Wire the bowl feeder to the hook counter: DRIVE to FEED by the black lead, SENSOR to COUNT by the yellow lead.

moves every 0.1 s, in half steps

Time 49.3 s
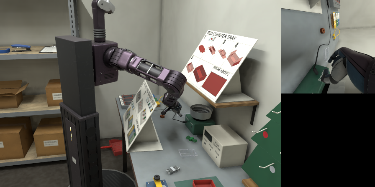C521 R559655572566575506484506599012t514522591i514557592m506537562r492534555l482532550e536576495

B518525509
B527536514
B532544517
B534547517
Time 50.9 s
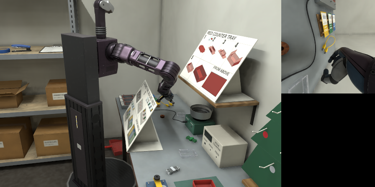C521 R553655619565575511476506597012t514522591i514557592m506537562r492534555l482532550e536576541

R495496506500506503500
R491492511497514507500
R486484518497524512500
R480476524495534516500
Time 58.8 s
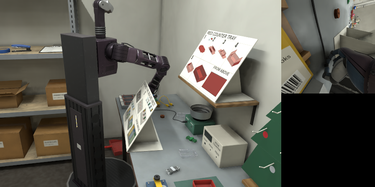C521 R499675630434575498517513402002t514528590i518547591m506538553r491534548l482535543e533585615

R500506503i500486490
Rt503517490i504484489r500501499
R497498500r500501500
hold
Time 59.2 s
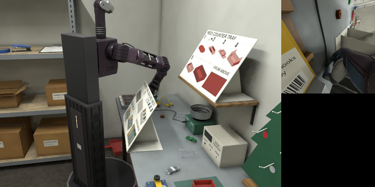C521 R499676631434575499517514402002t514528591i515548591m506538553r492535547l482535543e533585615

hold
Rt501512494i503488493r500501499
Rt500508496i502491496
hold
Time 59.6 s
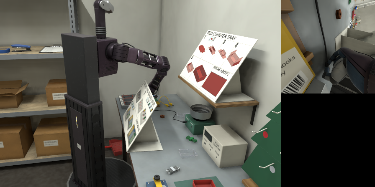C521 R499675631434575499517514402003t514528591i515548592m506538553r492536547l482535543e533585615

Ri502491495
Rt500509495
Rt501511495i501489493
R498498501t502514493i502487491
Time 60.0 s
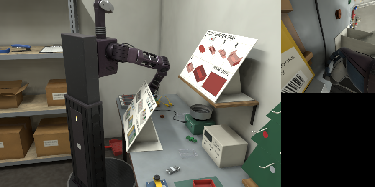C521 R499675631434575499517514402002t513528590i516548592m506538553r492536546l482535543e533585615

R498492501i502486490
R497482502500498500500t501509496i502490494
R497468500t501508496i502491494
R500456500502494499500i501492495
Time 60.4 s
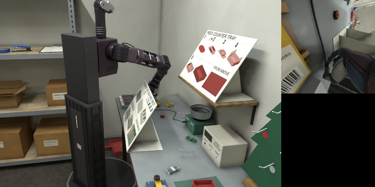C521 R499672631434575498518514403002t513528590i517547592m506538553r492536546l482535543e534582615

R506446501504484495500
R512436503504472492500t500508497
R518428504505460489500
R522426504507452485500i500492495e494416529
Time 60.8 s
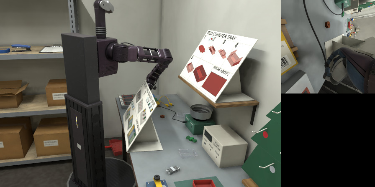C521 R502659631439578489536516408002t512528590i517547592m506538553r492536546l482535543e536571616

R524426502507448485500t502510496i500490494
R526430501508448487500t503511494i501488492e481408529
R528436502507448490500t503513493i502487490e479414522
R528442502507446493500t503515492i503485489e479424515
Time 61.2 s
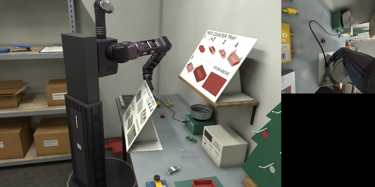C521 R508645631454585474569516429002t512528591i515548592m506538553r492536546l482535543e533552622

R530452503506446495500t503517491i504483488e483442507
R531458505508446497500i504483487
R532462504507446500500e488448494
R531464502507446500500e489448491
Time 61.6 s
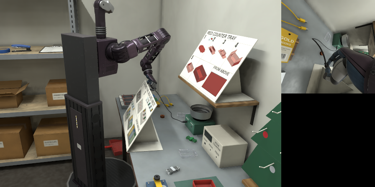C521 R515636632468587463591517461002t512528591i516547592m506538553r492536546l482535543e530540621

R530464503507446500500
R531464505507446500500
R532464504504446499500
R531464502506446498500e509468459
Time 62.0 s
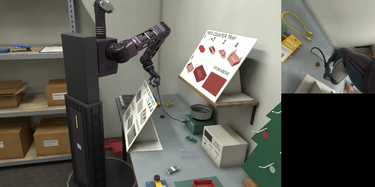C521 R522630633481589458598518495002t512528591i516547592m506538553r492536546l482535543e530531616

R530466500507446500500e519476444
R530468498507446500500e525484432
R531470492504444499500e528492423
R528474484502446499500e532502415
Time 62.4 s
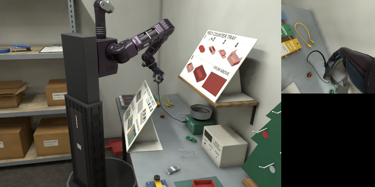C521 R529623632498591458592518534002t512528591i516547592m506538553r492536546l482535543e535527603

R527482476500446497500e537518404
R529488469499446496500e536532390
R527492463496446495500e531542379
R528492460496444495500e521550366
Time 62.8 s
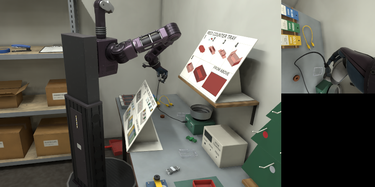C521 R536619626518590461569516570002t511528591i516547592m506538553r492536546l482535543e542532581

R526490461496444495500e508556361
R525492462496448495500e495562360
R521494465496450495500e481566368
R520494470498456497500e472560387
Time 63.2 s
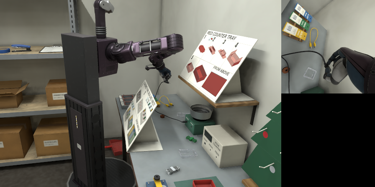C521 R542617618534589469539516591002t511528591i516547592m506538553r492536546l482535543e541544553

R515494479498468497500e474550417
R510496490498482497500e485534452
R503500498499492498500t502517491e492518479
Rt501512494i502488491
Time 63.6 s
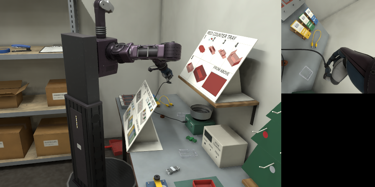C521 R544617615540588474525517595002t511528591i516547592m506538553r492536546l482535543e538551542

Rt502508496i502491494
hold
Ri500492495
Ri499493496
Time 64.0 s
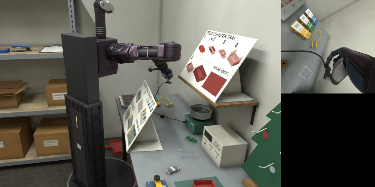C521 R544617615540588474524517596002t511528590i518547592m506538553r492536546l482535543e538551542

hold
hold
Rt502508497i500492495 B497497501
B491492503
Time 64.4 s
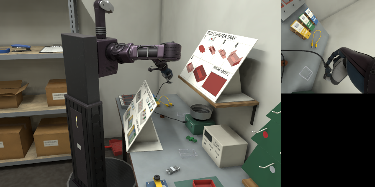C521 R544617615540588474524517596002t511528591i516547592m506538553r492536546l482535543e538551541

R499498498 B485485506
B479480508
B473474510
B468470512
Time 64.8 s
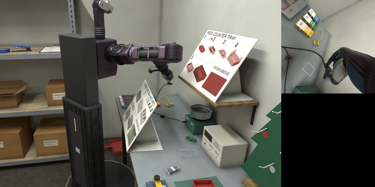C521 R544617606541588475522517596003t511527591i515547592m506538553r492536546l482535543e538552532

B464465514
B460460516
B456457517
B453454518
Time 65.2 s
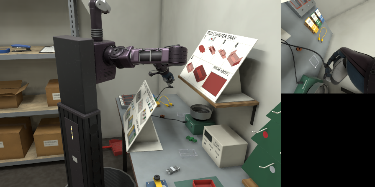C521 R544617588542588477518517597003t511527591i515547592m506538553r492536546l482535543e541552514

B450451519
B449449519
B448448520
B448448520
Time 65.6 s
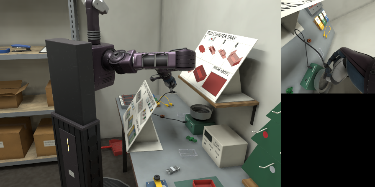C521 R544617564543588479512517598003t511527591i515547592m506538553r492536546l482535543e546551491

B448449520
B449450519
B450451519
B453454518
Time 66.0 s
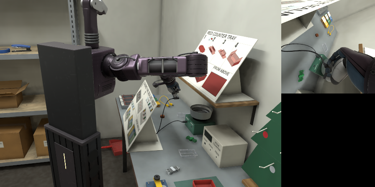C521 R546617541544588482507517598003t511527591i515547592m506538553r492536546l482535543e553551468

B456457517
B460461516
B464465514
B468469512
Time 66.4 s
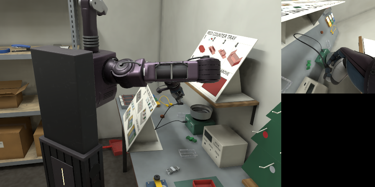C521 R549617522545588484502517599003t511527591i515547592m506538553r492536546l482535543e558551450

B473474510
B479479508
B484485506
B490491504
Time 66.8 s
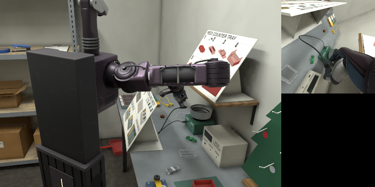C521 R551617512545588485500517599003t511527591i515547592m506538553r492536546l482535543e562551440

hold
hold
hold
hold
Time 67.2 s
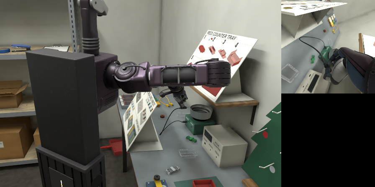C521 R550617511546588485499517599003t511527591i515547592m506538553r492536546l482535543e562551439

hold
hold
hold
hold
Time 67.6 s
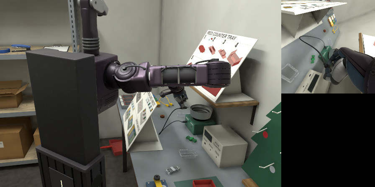C521 R551617511545588485499517599003t511527591i515547592m506538553r492536546l482535543e562551438

hold
R502508495501498497500
R506520489502496495500
R514540480503492492500e495548459
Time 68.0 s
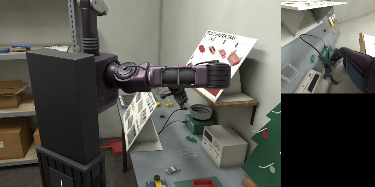C521 R552619510547587487498516599003t511527591i515547592m506538553r492536546l482535543e562553437

R521558470507488491500e484560442
R532572460509486486500t502509496i502491494e474556428
R538578453511484483500e470544428
R537580447511484483500t502511494i503489492e472530440
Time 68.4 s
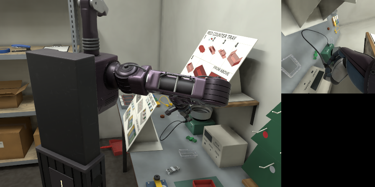C521 R558632503556583496490511599003t511527591i516547592m506538553r492536546l482535543e558564424

R534582444509486486500t502513493i502488491e479514457
R532580440507488491500t502515492i503487490e487504473
R532576440504492494500t503516491i503485489e495502487
R531568443502496499500t502511494i501490493e500502496
